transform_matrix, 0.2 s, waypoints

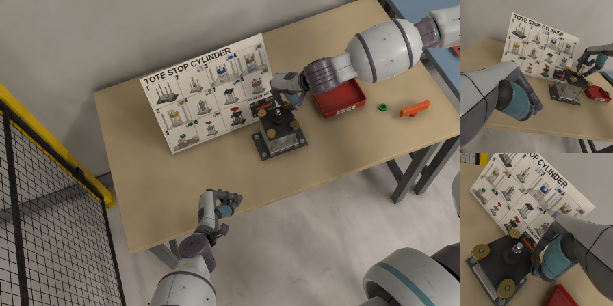R 765 10 153, -1 1 -100, 98 21 -1, 8, tips 17 37 153, 24 78 154, 9 54 85. L 579 314 144, 3 -77 -64, -100 -3 0, 0, tips 12 -56 151, 27 -55 152, 9 -54 92. Base. Camera 121 444 1350, 44 -14 -89, -52 -84 -12
right matrix: -0.212 0.977 -0.015 0.765 0.977 0.212 0.012 0.010 0.015 -0.012 -1.000 0.153; gripper: 0.008; thumb: 0.017 0.037 0.153; index: 0.024 0.078 0.154; middle: 0.009 0.054 0.085
left matrix: 0.022 -0.999 0.027 0.579 -0.642 -0.034 -0.766 0.314 0.766 0.000 -0.643 0.144; gripper: 0.000; thumb: 0.012 -0.056 0.151; index: 0.027 -0.055 0.152; middle: 0.009 -0.054 0.092
base: 0.000 0.000 0.000

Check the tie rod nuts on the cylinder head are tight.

right matrix: 0.149 0.989 -0.003 0.765 0.989 -0.149 0.005 0.010 0.005 -0.004 -1.000 0.153; gripper: 0.000; thumb: 0.024 0.062 0.145; index: 0.027 0.056 0.147; middle: 0.009 0.054 0.082
left matrix: 0.022 -0.999 0.027 0.578 -0.642 -0.035 -0.766 0.315 0.767 0.000 -0.642 0.143; thumb: 0.021 -0.051 0.153; index: 0.025 -0.065 0.155; middle: 0.009 -0.054 0.093
base: 0.000 0.000 -0.001
